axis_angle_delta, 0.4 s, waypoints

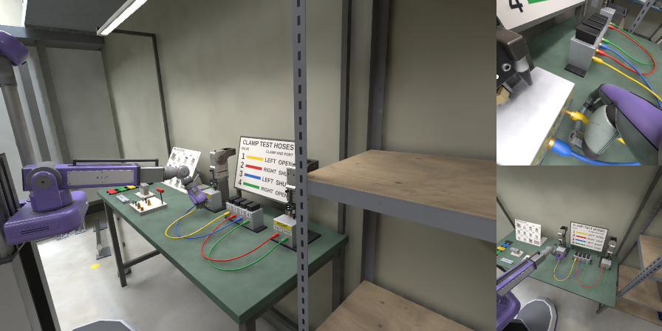R 709 34 34, 25 35 -90, 28 -92 -27, 0, tips 18 36 103, 18 60 105, 7 32 70, -8 29 63, -17 31 56. Base. Camera 402 -1308 586, 39 89 -24, 91 -41 -6

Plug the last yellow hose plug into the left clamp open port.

position: 0.5 0.2 0.0; rotation: -0.01 0.01 -1.00 3.0; thumb: 0.1 1.0 -0.7; index: 0.3 -1.2 -0.8; middle: 0.0 0.0 -0.1; ring: -0.1 0.0 -0.1; little: 0.0 0.0 0.1
base: 0.0 0.0 0.0
